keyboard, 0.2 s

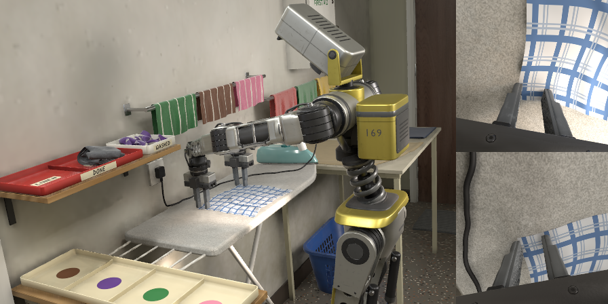R -10 620 2006, 0 100 0, 84 0 -54, 28. L -155 620 1781, 0 100 0, 85 0 -53, 28. Base. Camera 1513, -2 24 97, 99 10 0

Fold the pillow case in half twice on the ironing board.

R> f2 x7 L> f1 x7
